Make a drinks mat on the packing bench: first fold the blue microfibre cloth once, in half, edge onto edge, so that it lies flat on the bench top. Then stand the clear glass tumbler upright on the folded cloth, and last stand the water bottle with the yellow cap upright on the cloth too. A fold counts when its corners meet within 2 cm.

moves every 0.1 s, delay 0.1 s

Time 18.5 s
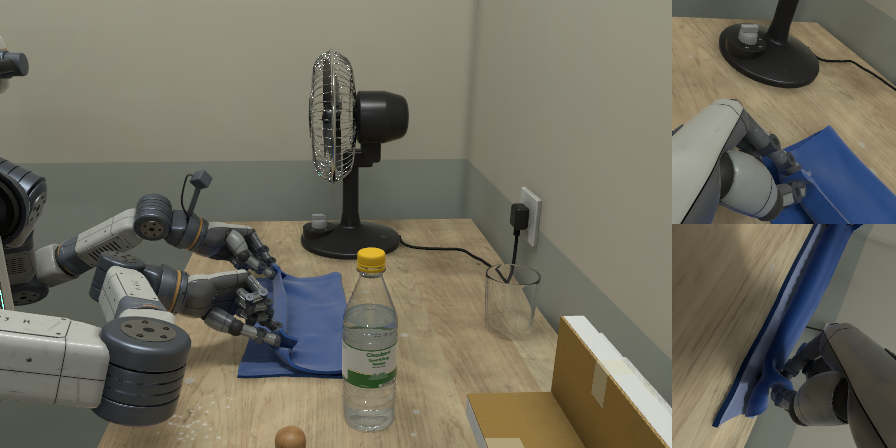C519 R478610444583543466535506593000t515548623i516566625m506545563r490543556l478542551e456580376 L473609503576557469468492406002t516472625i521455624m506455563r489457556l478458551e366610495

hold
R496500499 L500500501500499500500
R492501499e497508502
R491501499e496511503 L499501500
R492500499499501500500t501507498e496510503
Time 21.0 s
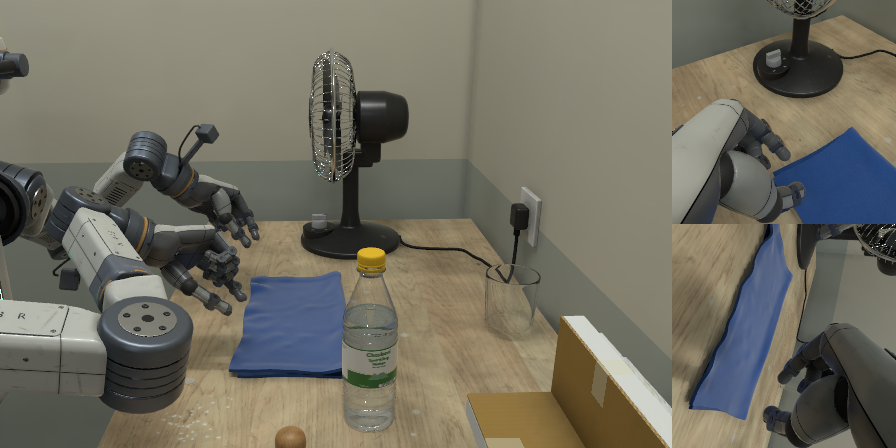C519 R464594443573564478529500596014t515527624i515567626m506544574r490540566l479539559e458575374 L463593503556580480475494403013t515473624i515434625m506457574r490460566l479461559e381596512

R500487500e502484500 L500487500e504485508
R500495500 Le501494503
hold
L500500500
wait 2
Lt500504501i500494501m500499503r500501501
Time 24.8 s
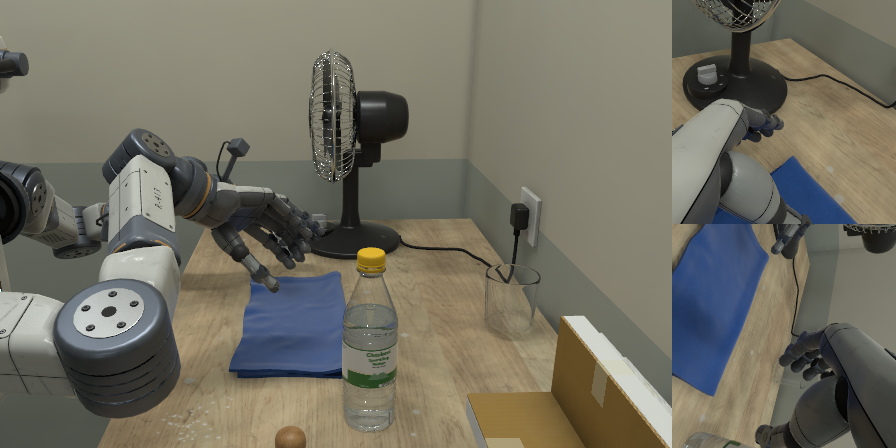C519 R484580434564576485522500598065t515508625i521587626m504589626r488586622l473588609e460563356 L490597502570564469460499408096t516512623i521395625m504394625r488393622l472396602e385596512

R534479481504502512500t500502500i500498500m500499500 L556503484499503493500
R533477481505504513500t500507500i500496500m500499500 L556501481499502495500
R531477481506505514500t500500499i500499500m500499500 L556498478499502496500
R528478480506507516500t500504500i500497500m500497500 L556496475
R524477480507509517500t500496500i500501500m500499500 L556493472500501499500
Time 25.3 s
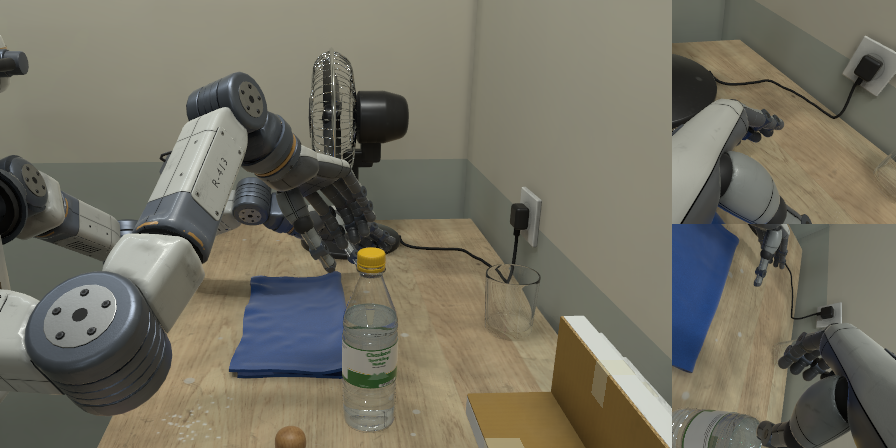C519 R502569424542590490529498596058t515512625i521584626m504586626r488586622l473588609e459559350 L520598492575556464455502411096t516512623i521395625m504394625r488393622l472396602e410600505

R519478482508511517500 L553492472500501500500
R515479483508512516500 L550491472500500501500
R511482486507512514500 L543491475
R508485488506511512500 L536492478500499501500
R505489491505509510500 L528493483499499501500
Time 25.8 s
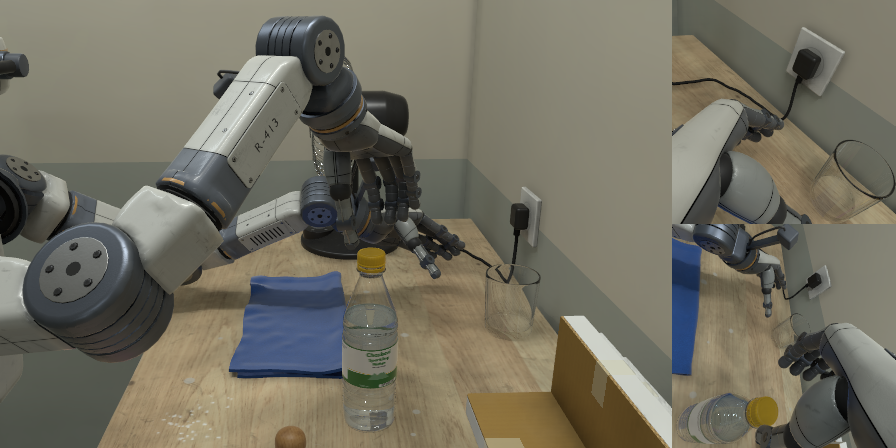C519 R509558415512599497548497587061t515509625i521585626m504585626r488586622l473588609e459550353 L546594478574557463455501411096t516512623i521395625m504394625r488393622l472396602e436597487

R502492494504506507500 L519495488499499501500
R501496496502504504500 L511497494
hold
R500499500500500500500 L501499500500500500500
hold
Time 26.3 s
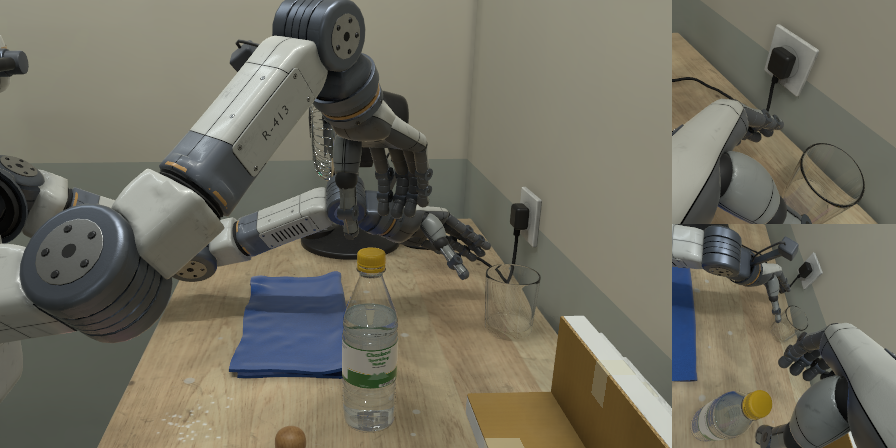C519 R510555413502600501556498583061t515509625i521585626m504585626r488586622l473588609e459547354 L553592474573557463455500411096t516512623i521395625m504394625r488393622l472396602e444591479

R500500500
L504503498
L511508494
L516512491
L517513491
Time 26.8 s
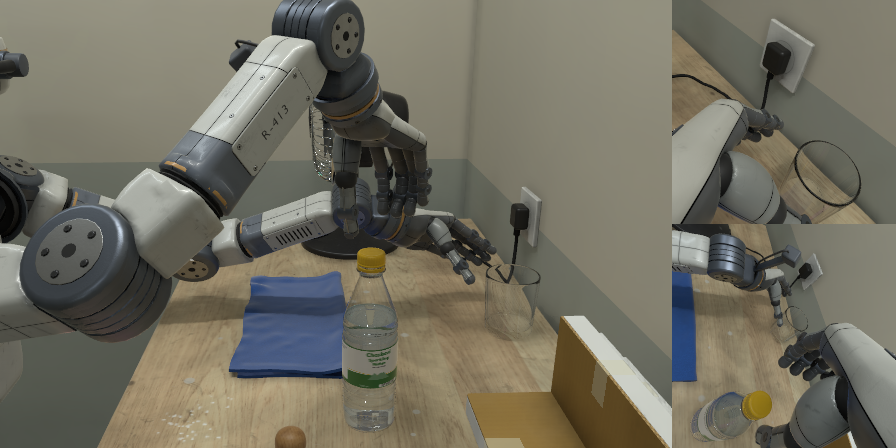C519 R510555413503600501555497583061t515509625i521585626m504585626r488586622l473588609e459547354 L557594473573557463455500411096t516512623i521395625m504394625r488393622l472396602e446590478

L517513491
L516513491
L515512492
L514511493
L510508494
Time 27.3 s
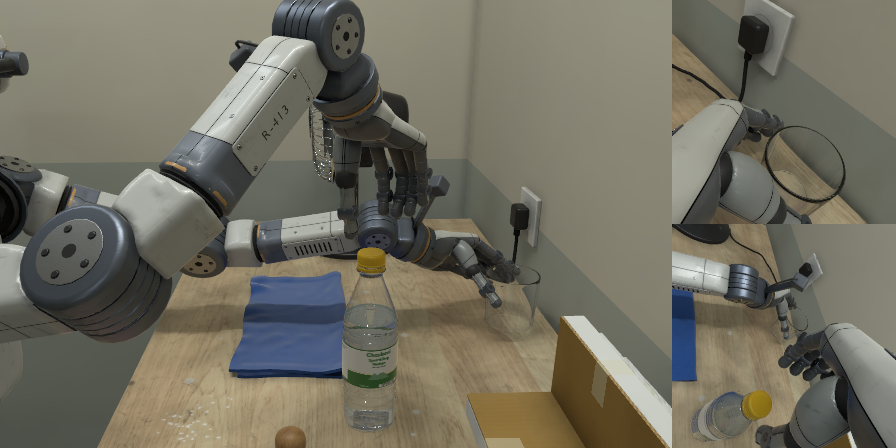C519 R510555413503600501555497583061t515509625i521585626m504585626r488586622l473588609e459547354 L566601468573557463455500411096t516512623i521395625m504394625r488393622l472396602e451585469

L505504497
hold
hold
Lt499484502i500512501m500512500r500512500l500509505
hold
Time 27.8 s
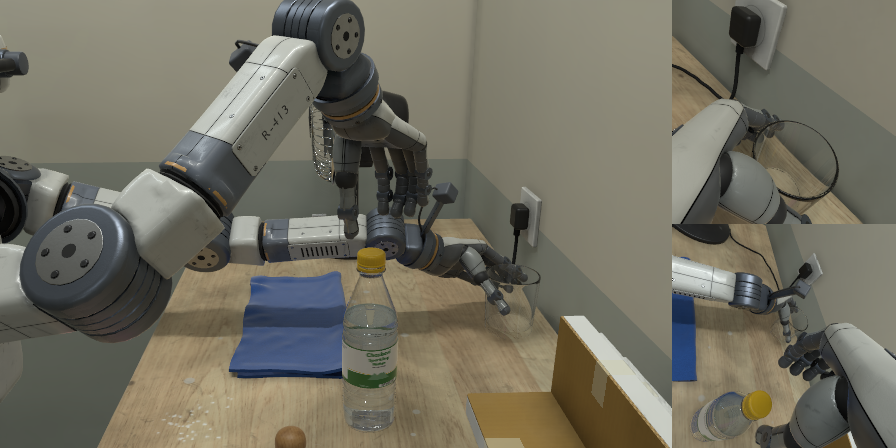C519 R510555413503600501555497583061t515509625i521585626m504585626r488586622l473588609e459547354 L568602467573557463455500410096t516512623i521395625m504394625r488393622l472396602e453581465

Lt500486501i500512500m500511500r500511500l500509504
Lt500491500i500510500m500512500r500511500l500509503
Lt501500500i500499500m500499500r500505500l500503501
Lt500492501i500502501m500499500
Lt501481500i500507501m500501500
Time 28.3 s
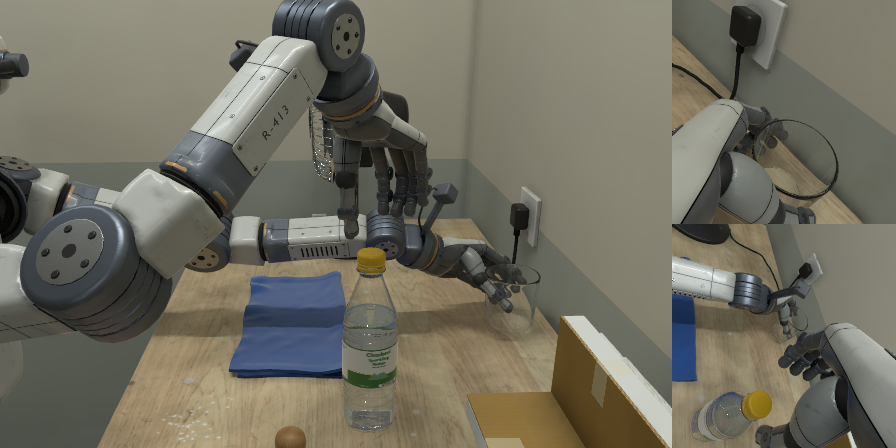C519 R510555413503600501555497583061t515509625i521585626m504585626r488586622l473588609e459547354 L568603467573557463456500410074t515497625i521409626m504408626r488411622l472409608e453581465

Lt501476499i500511501m500505500
Lt501479499i500512501
Lt501478498i499516500m500508500r500503500l500503501
Lm500508499r500504500
hold
Lt501477498
L498495500
L495485501
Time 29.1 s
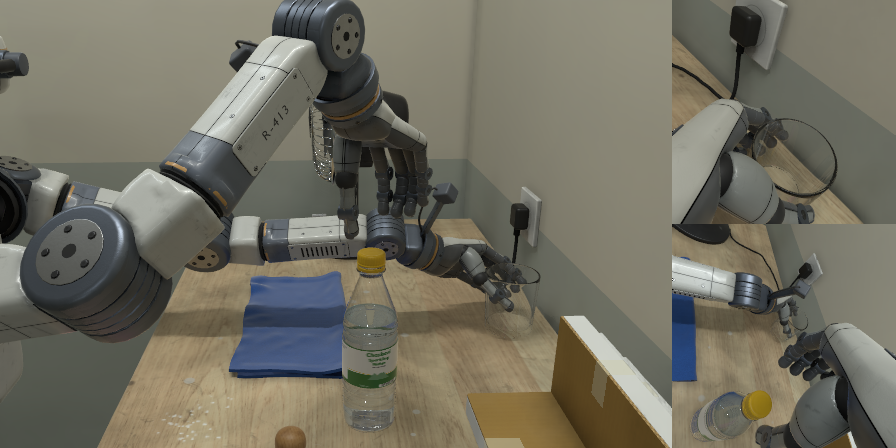C519 R510555413503600501555497583061t515509625i521585626m504585626r488586622l473588609e459547354 L568603467573557463456500410069t515493625i521410626m504409625r488411622l472411609e453581465

L491476503500501500500
L485474506e492510522
L476480511500502500500
L466487517500504500500
L459491521500505500500
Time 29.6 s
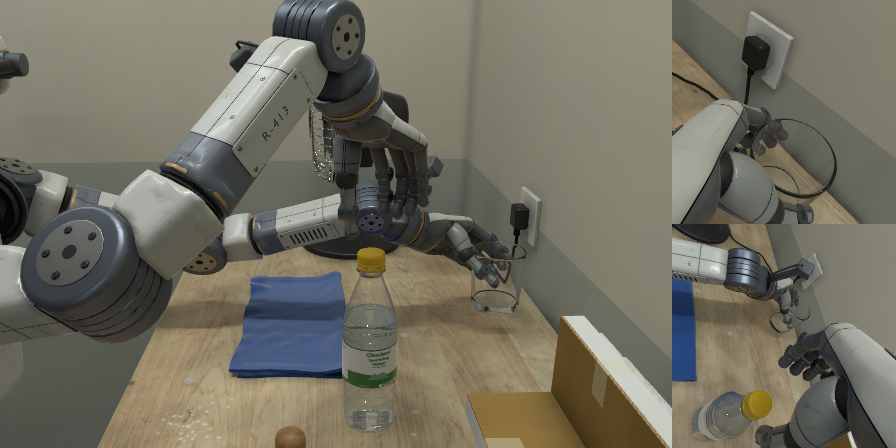C519 R510555413503600501555497583061t515509625i521585626m504585626r488586622l473588609e459548355 L560593470573558463454500411069t515493625i521410626m504409625r488411622l472411609e449586474

L456493522500505500500
L455494521500505500500
L453495521500505500500e462510537
L453496518500505500500e460506536
L452497516499505500500e458503533
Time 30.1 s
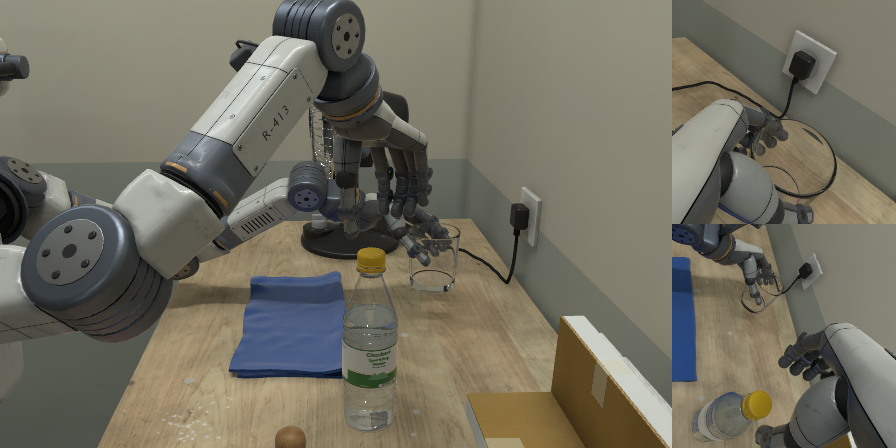C519 R510555413503600501555497583061t515509625i521585626m504585626r488586622l473588609e459547355 L536590480569558457447500415069t514493625i521410626m504409625r488411622l472411609e431597494

L452498513499505500500e456500530
L451498511500504500500
L450498508500504500500
L449499506500505500500
L452500503500505500500e453504507
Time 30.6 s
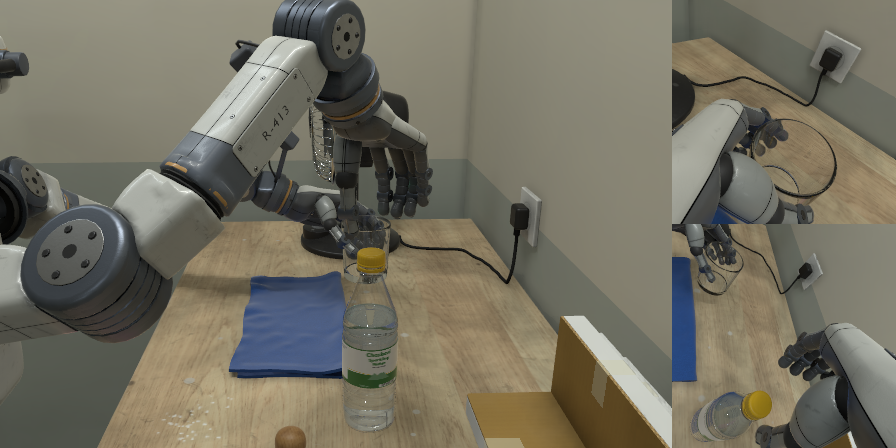C519 R510555413503600501555497583061t515509625i521585626m504585626r488586622l473588609e459547355 L510590487565558452440500420069t514493625i521410626m504409625r488411622l472411609e407596509

L453501503499504500500e456513496
L459504504499503500500e460515492
L470508504500503500500
L480513503t503477498i500514500r500503500
L487516503
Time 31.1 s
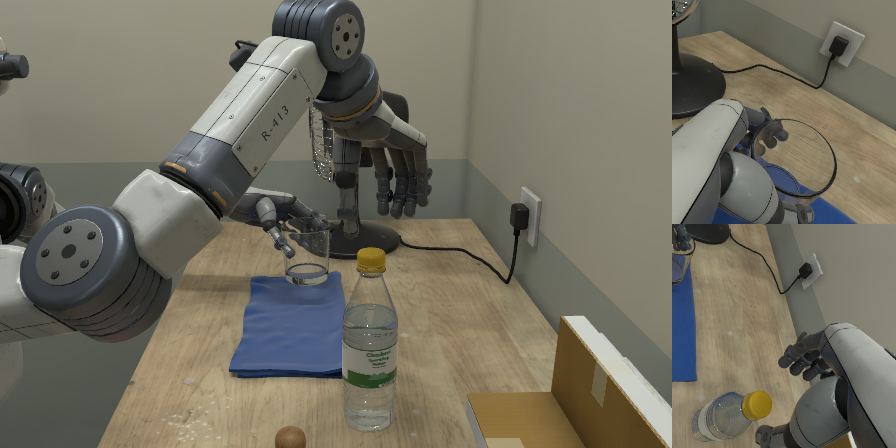C519 R510555413503600501555497583061t515509625i521585626m504585626r488586622l473588609e459548355 L487592488562558447435500424069t514493625i521410626m504409625r488411622l472411609e385601509

L493514503
L497506502
hold
hold
hold
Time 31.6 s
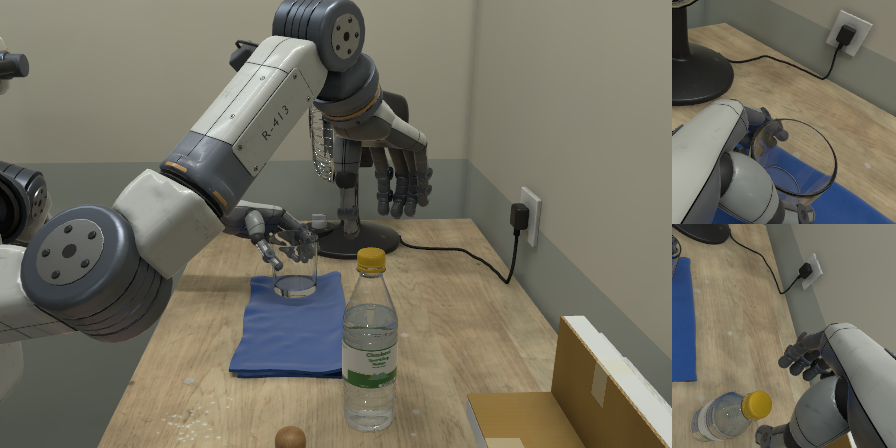C519 R510555413503600501555497583061t515509625i521585626m504585626r488586622l473588609e459547355 L483597489562558447434500424069t515494625i521410626m504409625r487412622l472411609e379605505

L500501500
L500503500
L500505500
L500506500
L500506500
L499505500
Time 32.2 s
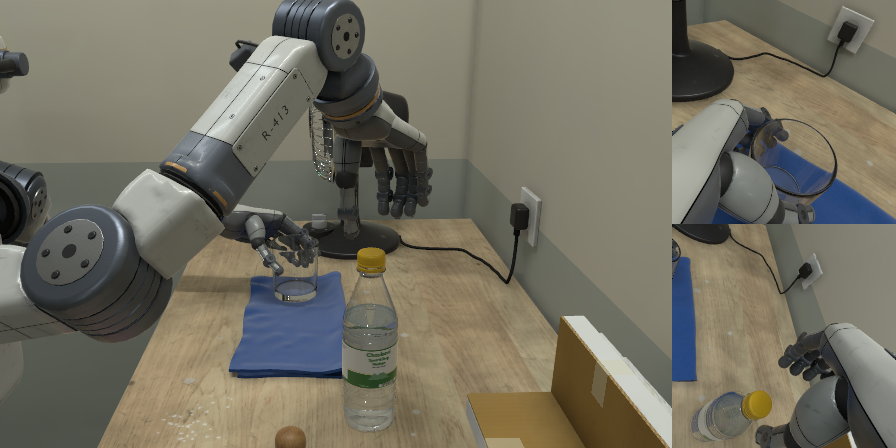C519 R510555413503600501555497583061t515509625i521585626m504585626r488586622l473588609e459547355 L484599489562558447435500424069t515494625i521410626m504409625r487412622l472411609e378606504

L499505500
L500505500
L500506500
L500507500t500477498m501506500
L500498500
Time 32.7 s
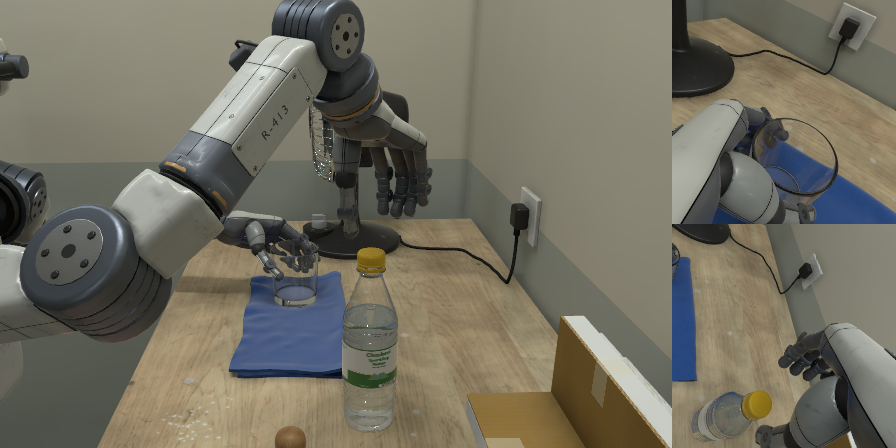C519 R510555413503600501555497583061t515509625i521585626m504585626r488586622l473588609e459547355 L483602489562557447435501424069t517493625i521410626m504409625r488412622l472411609e377607503

hold
hold
L500500500
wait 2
Lt499486499i500508500m500504500r500502500
Lt500498500i500501500m500501500r500501500
Lt500502500i500498500m500498500r500498500l500498500
Lt500503500i500496500m500496500r500496500l500496499
Lt500508500i500492500m500492500r500491500l500490496
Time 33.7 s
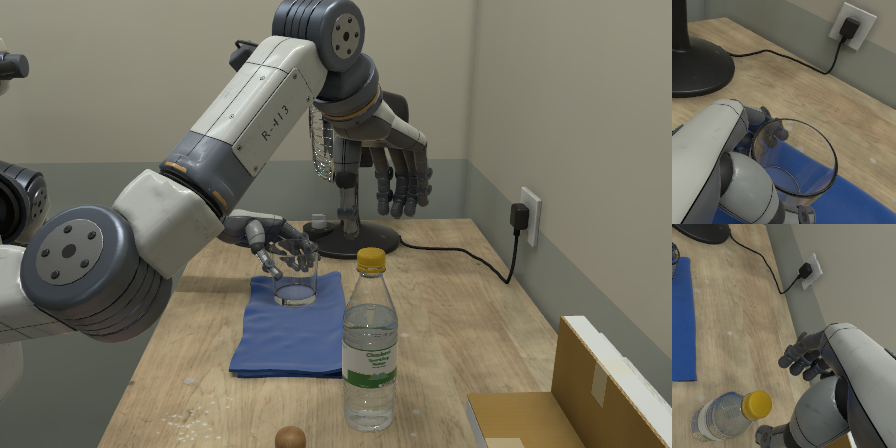C519 R510555413503600501555497583061t515509625i521585626m504585626r488586622l473588609e459547355 L483601489562558447435500424072t516496625i521409626m504409625r487411622l472410609e377607503

Lt500515499i500490500m500488500r500488500l500488494
Lt500512499i500494500l500492496
Li500496499r500492500l500494497
Lm500499500
Li500498499
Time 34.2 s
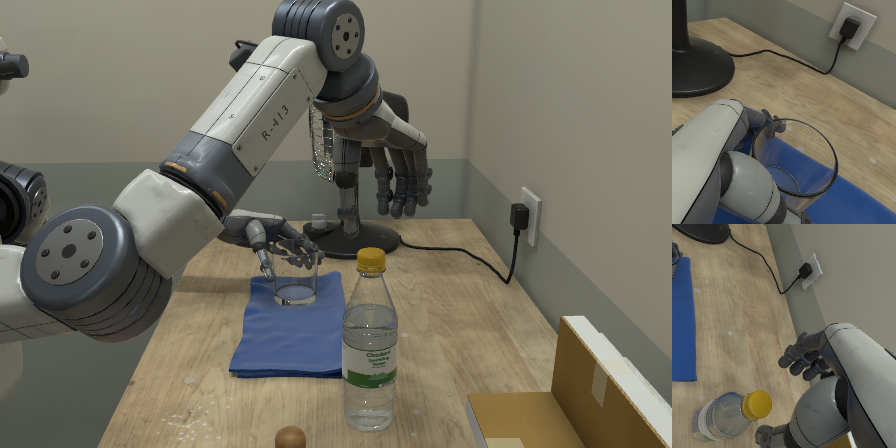C519 R510555413503600501555497583061t515509625i521585626m504585626r488586622l473588609e459547355 L483601489562558447435500424096t516510624i521398625m504396625r487398622l472400604e377607503

L499499501
L495494504
L490488508
L486483512t499500500
L484481514
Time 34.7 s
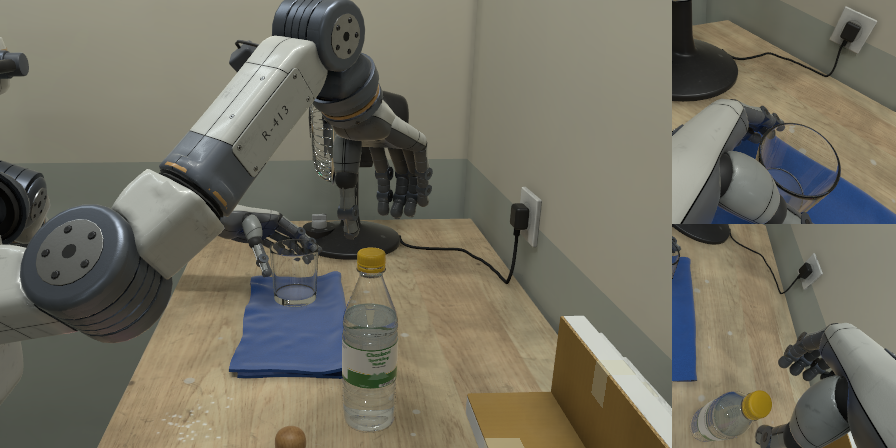C519 R510555413503600501555497583061t515509625i521585626m504585626r488586622l473588609e459547355 L481599490562558447435500424096t516510624i522396625m504396625r487395622l472396603e376606503

L483480514
L484481513
L487484511
L491489508
L496495504
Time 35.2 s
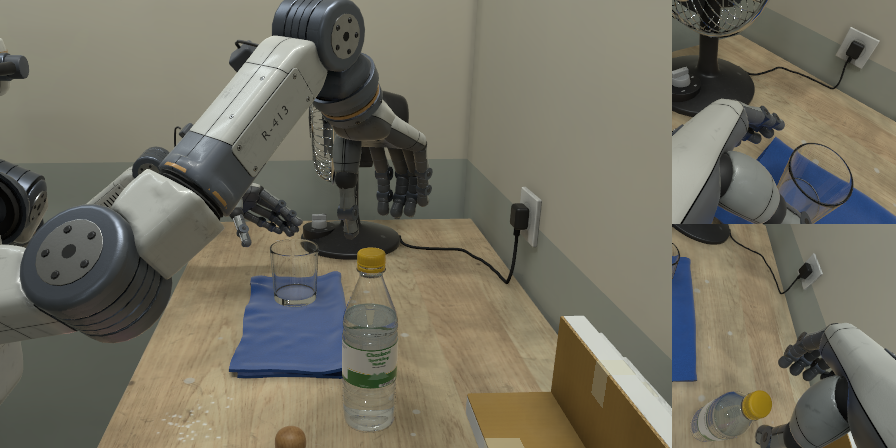C519 R510555413503600501555497583061t515509625i521585626m504585626r488586622l473588609e459548355 L473589497562558447435500424096t515510624i522396625m504396625r487395622l472396603e372603505

hold
hold
R500510500
R500521499500501500500
R501525499
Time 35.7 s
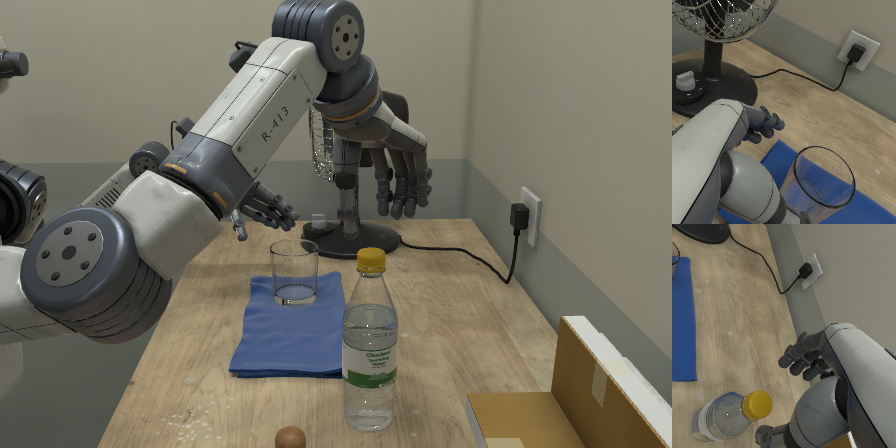C519 R510557413503600501555497583061t515509625i521585626m504585626r488586622l473588609e459549354 L472587499562558447435500424096t515510624i522396625m504396625r487395622l472396603e372603505

R501524499
R500522500
R500520500
R500512500
hold
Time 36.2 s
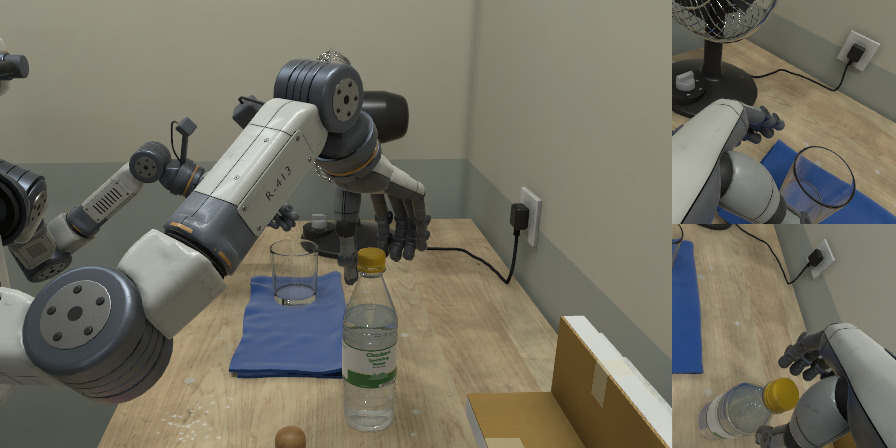C519 R510569413503600502556497583061t515509625i521585626m504585626r488586622l473588609e459558350 L472587498562558447434500424096t515510624i522396625m504396625r487395622l472396603e372603505

hold
Rt500503500i500496500m500495500r500495500l500495500
hold
R500500500t500503500i500496500m500495500r500495500l500495500
Rt500503500i500495500m500495500r500495500l500496500
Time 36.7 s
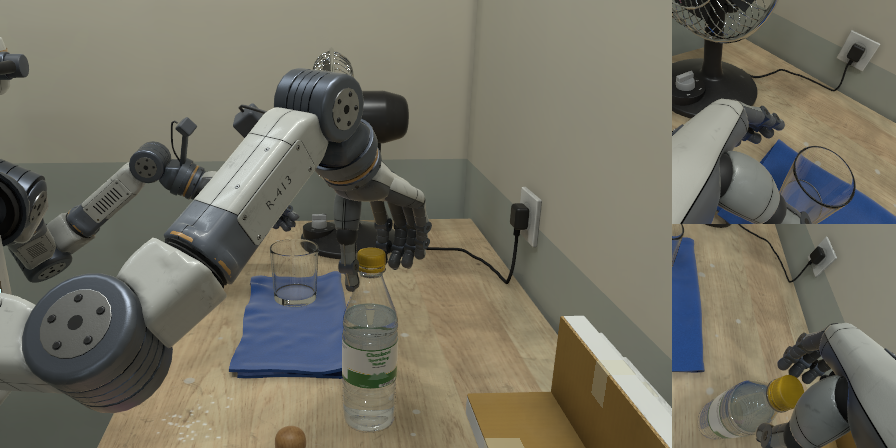C519 R510570413503600502556497583055t515511625i521581626m504581626r488582622l473583609e459559350 L472587498562558447434500424096t515510624i522396625m504396625r487395622l472396603e372603505

Rt500503500i500495500m500495500r500495500l500495500
Rt500503500i500495500m500495500r500495500l500495500
Rt500504500i500494500m500494500r500495500l500495500
Rt500505500i500494500m500494500r500495500l500495500
Rt500505500i500494500m500494500r500495500l500495500
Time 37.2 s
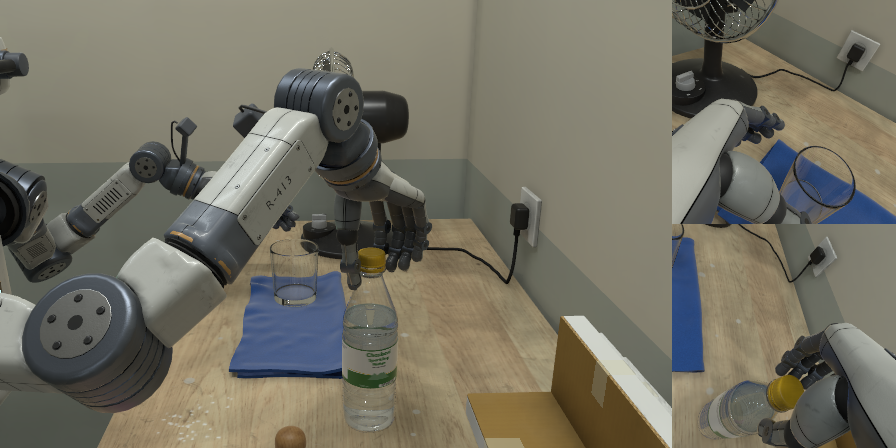C519 R510570413503600502556497583042t515516625i521573626m504573626r488574622l473576609e459559350 L472588498562558447435500424096t515510624i522396625m504396625r487395622l472396603e372603505

Rt500505500i500494500m500494500r500495500l500495500
Rt500506500i500494500m500494500r500495500l500495500
Rt500506500i500494500m500494500r500495500l500495500
Rt500506500i500494500m500494500r500495500l500495500
Rt500506500m500494500r500495500l500495500
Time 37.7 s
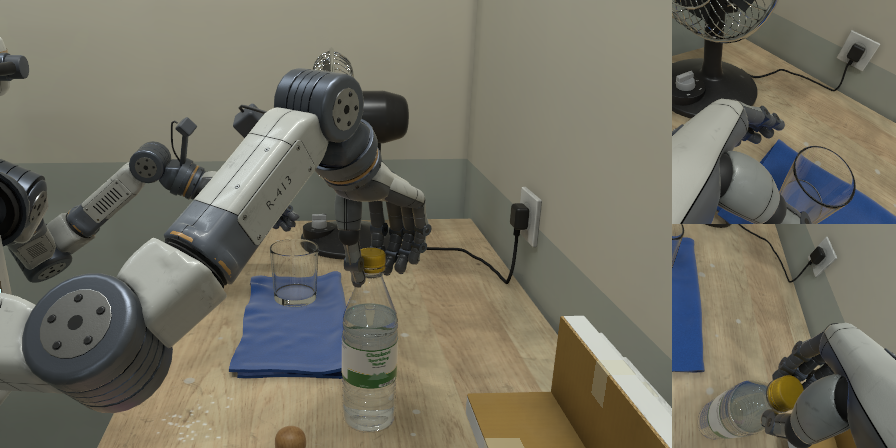C519 R510570413503600502556497583025t515524625i521564626m504563626r488566622l472568609e459559350 L472588498562558447435500424096t515510624i522396625m504396625r487395622l472396603e372603505

Ri500500499m500494499r500495500l500495500
Rt501514496i500493497m500497498r500492500l500492500
Rt502526491i500486495m500494496l500494500
Rt502527490i500485495m500493496
Rt502523492
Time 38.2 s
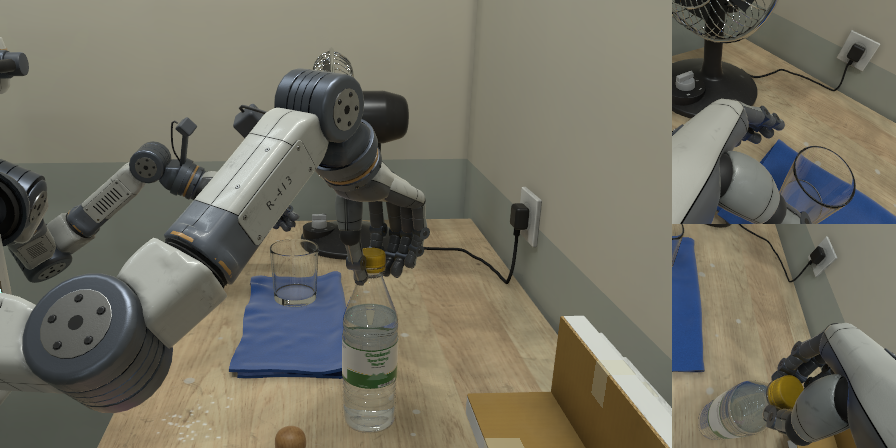C519 R510570413503600501556497583019t515529624i522563625m504562626r488556622l472558609e459559350 L472588498562558447435500424096t515510624i522396625m504396625r487395622l472396603e372603505

Rt502523492i498484495m501491496l500499500
Rm501490496
Rt502524491
Rt502525491i499483494
R500498500t502526490
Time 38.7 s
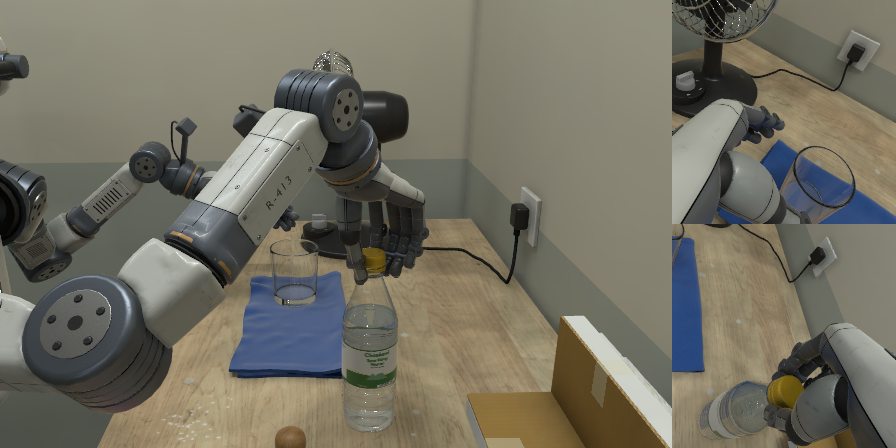C519 R510570413503600502556497583018t515529624i521563626m504562625r488556622l472557609e459559350 L472588498562558447435500424096t515510624i522396625m504396625r487395622l472396603e372603505

R499490502t502527490
R498480504i500482494m501490496
R495473508500500499500t503530488i499480493m501489495
R492473513t503531487i499479492m501488495
R487478524500499499500
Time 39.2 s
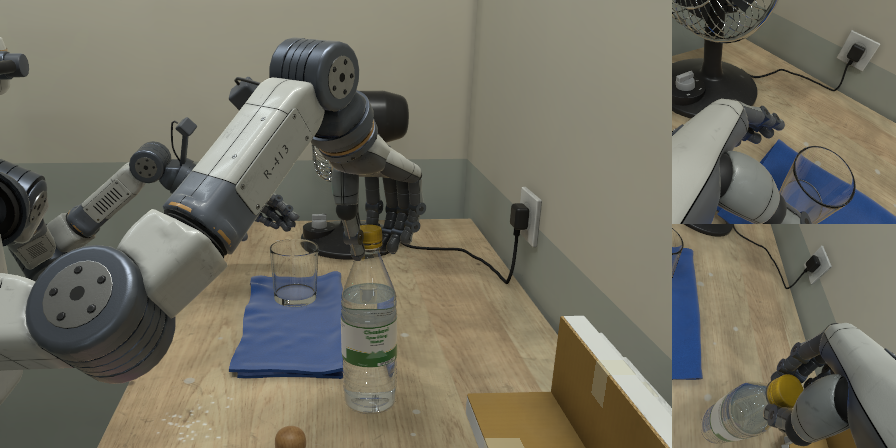C519 R509562415503600501556497583018t515529624i521563626m504562626r488556622l472557609e459554352 L472588498562558447435500424096t515510624i522396625m504396625r487395622l472396603e372603505

R481485535
R478492541
R477495542
R475497543500499500500
R475499542e496492522
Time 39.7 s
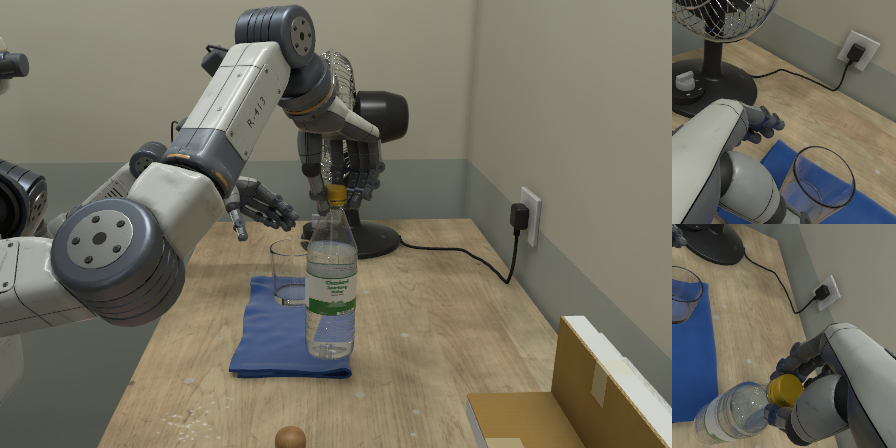C519 R498557435504600501555497583018t516530624i522562626m504562626r488556622l472557609e459549364 L472588498562558447435500424096t515510624i522396625m504396625r487395622l472396603e372603505

R475502542e495487520
R477504538e494484517
R481506531e494487512
R486509523501499500500e496491507
R492513513e499495502 L500499500
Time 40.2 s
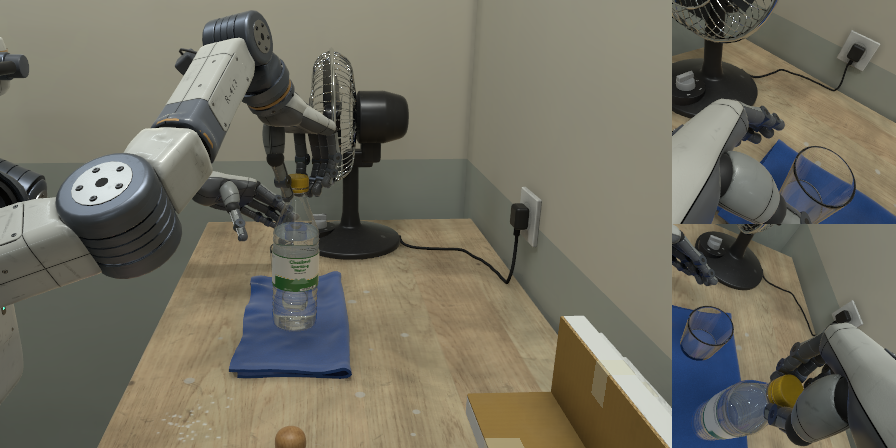C519 R486560455504600501554497584018t516530624i522562626m504562626r488556622l472557609e457543374 L472588499562558447435500424096t515510624i522396625m504396625r487395622l472396603e372603505

R496514507e500498497
R498509503e500499497
R499502500e500499498
hold
Rm501487494
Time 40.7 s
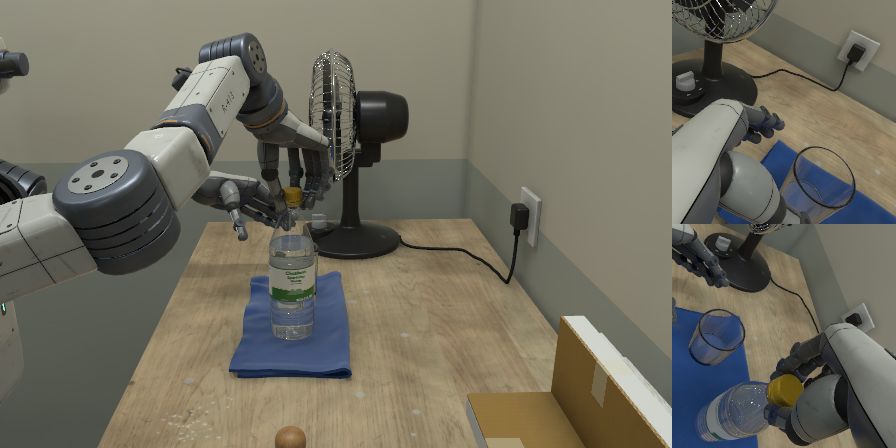C519 R484565457503600502554497584018t516530624i522562626m504562626r488556622l472557609e456542374 L472587499562558447435500424096t515510624i522396625m504396625r487395622l472396603e372603505

hold
hold
hold
hold
hold
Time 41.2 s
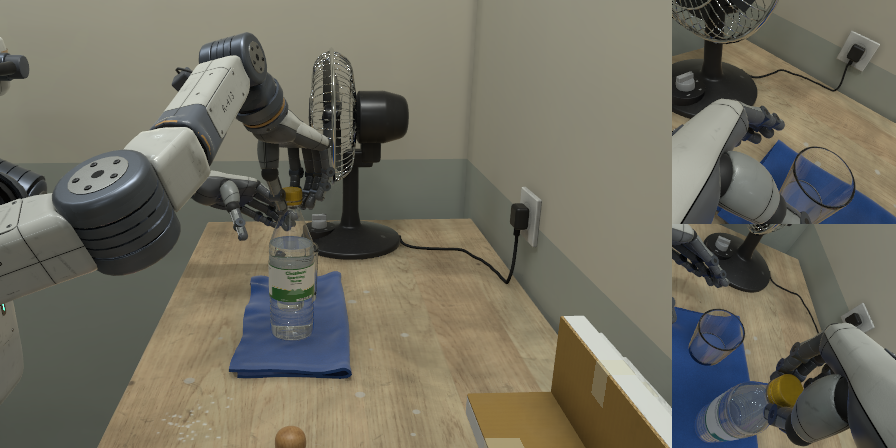C519 R484565457503600502554497584018t516530624i522562626m505562626r488556622l472557609e456542374 L472587499562558447434500424096t515510624i522396625m504396625r487395622l472396603e372603505

hold
hold
hold
hold
Rt504530487i497479491
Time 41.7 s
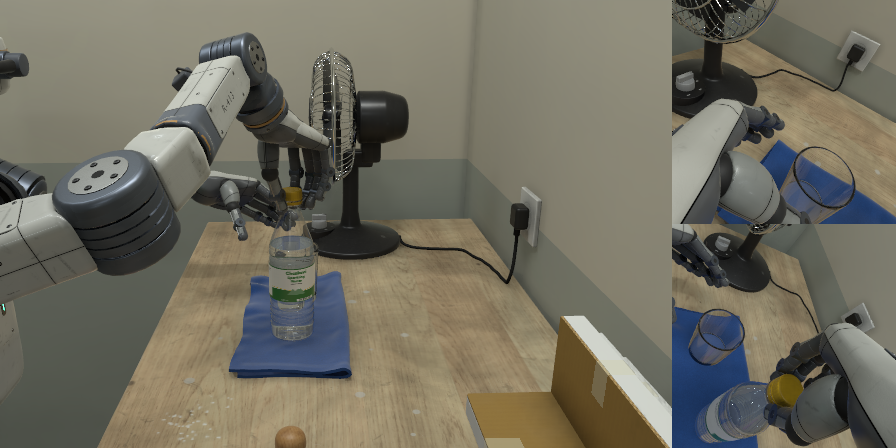C519 R484565457503600502554497584018t516530624i522562626m505562626r488556622l472557609e456542374 L472587499562558447434500424096t515510624i522396625m504396625r487395622l472396603e372603505

hold
hold
hold
hold
Rt499531488
